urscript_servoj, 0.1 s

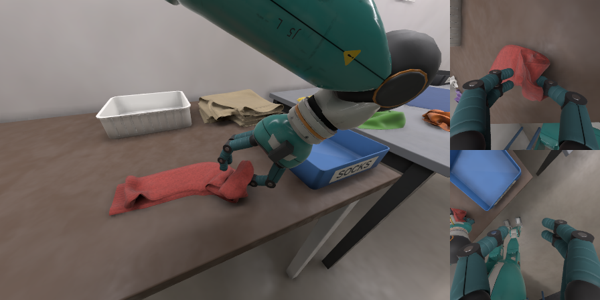R joints 85 83 -58 108 -76 99 -33, 415 -317 281, 1 1 -100, -20 -98 -1, 56, tips 0 -37 146, 12 36 147, -12 36 147. L joints 96 8 -99 75 -100 99 -18, 424 18 46, 18 58 -80, -23 -76 -61, 37, tips 0 28 146, 12 -26 146, -12 -27 147. Torso joints 485. Base. Head 8 35. Camera 195 12 258, 81 11 -57, 14 -99 0
servoj([1.4872, 1.4558, -1.0170, 1.8798, -1.3213, 1.7230, -0.5706]) # right
rq_move(142) # right
set_thumb([0.000, -0.037, 0.146]) # right
set_index([0.012, 0.036, 0.147]) # right
set_middle([-0.012, 0.036, 0.147]) # right
servoj([1.6820, 0.1317, -1.7313, 1.3097, -1.7429, 1.7318, -0.3217]) # left
rq_move(180) # left
set_thumb([0.000, 0.028, 0.146]) # left
set_index([0.012, -0.026, 0.146]) # left
set_middle([-0.012, -0.027, 0.147]) # left
set_torso([0.485])
set_base([0.000, 0.000, 0.0000])
set_head([0.1390, 0.6112])

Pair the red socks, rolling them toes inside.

set_index([0.012, 0.035, 0.147]) # right
servoj([1.6840, 0.1667, -1.6974, 1.3452, -1.7314, 1.7052, -0.3202]) # left
rq_move(175) # left
set_thumb([0.000, 0.029, 0.146]) # left
set_index([0.012, -0.028, 0.146]) # left
set_middle([-0.012, -0.027, 0.146]) # left
